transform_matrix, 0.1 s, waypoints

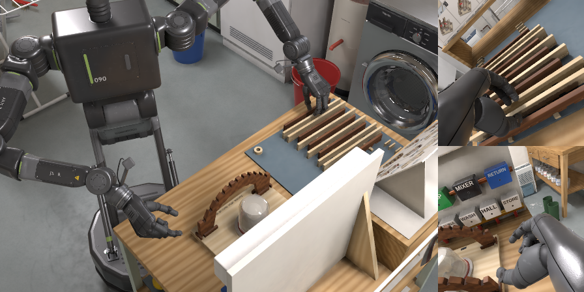R 554 77 1009, 4 82 -57, 100 -5 0, 30, tips 15 16 124, 15 78 126, 7 44 74, -10 40 66, -21 39 60. L 163 643 920, 8 3 -100, -92 -38 -9, 20, tips 15 -29 124, 24 -64 125, 6 -64 125, -10 -40 66, -22 -39 60. Base. Camera 1331 5 2107, -67 17 -72, 27 96 -2
right matrix: 0.031 0.999 0.044 0.554 0.572 -0.054 0.818 0.077 0.820 0.000 -0.573 1.009; gripper: 0.030; thumb: 0.015 0.016 0.124; index: 0.015 0.078 0.126; middle: 0.007 0.044 0.074; ring: -0.010 0.040 0.066; little: -0.021 0.039 0.060
left matrix: 0.381 -0.921 0.081 0.163 -0.925 -0.379 0.033 0.643 0.001 -0.088 -0.996 0.920; gripper: 0.020; thumb: 0.015 -0.029 0.124; index: 0.024 -0.064 0.125; middle: 0.006 -0.064 0.125; ring: -0.010 -0.040 0.066; little: -0.022 -0.039 0.060
base: 0.000 0.000 0.000

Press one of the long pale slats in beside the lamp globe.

right matrix: 0.040 0.998 0.041 0.555 0.572 -0.057 0.818 0.077 0.819 -0.009 -0.573 1.009; index: 0.015 0.079 0.126
left matrix: 0.381 -0.921 0.080 0.163 -0.925 -0.380 0.033 0.643 0.000 -0.087 -0.996 0.920; gripper: 0.019; thumb: 0.014 -0.029 0.124; index: 0.024 -0.063 0.125; ring: -0.010 -0.041 0.066; little: -0.022 -0.040 0.059
